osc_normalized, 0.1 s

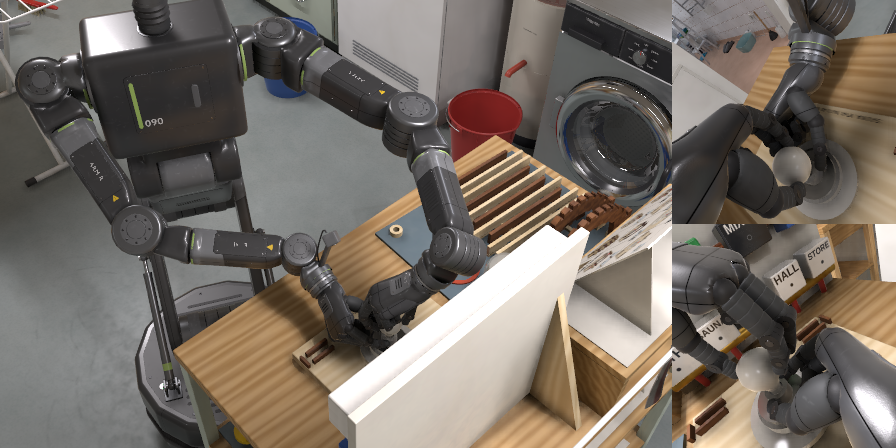R 533 294 918, 38 81 -45, 90 -43 0, 12, tips 15 29 124, 15 66 125, 7 45 63, -10 43 56, -22 42 50. L 539 301 964, 1 0 -100, 22 98 0, 38, tips 17 -20 124, 24 -73 125, 7 -72 125, -10 -43 56, -22 -42 51. Base. Camera 1331 5 2107, -67 17 -72, 27 96 -2

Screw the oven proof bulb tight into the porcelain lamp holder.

[0.000, 0.000, 0.000, 0.000, 0.000, 0.000, 1.00, 0.000, 0.000, 0.000, 0.000, 0.000, 0.000, 0.000, 0.000, 0.000, 0.000, 0.000, 0.000, 0.000, 0.000, 0.000, 0.002, -0.001, -0.002, -0.003, -0.003, -0.223, 0.52, 0.000, 0.000, 0.000, 0.000, 0.000, 0.000, 0.000, 0.000, 0.000, 0.000, 0.000, 0.000, 0.000, 0.000, 0.000, 0.000, 0.000, 0.000]
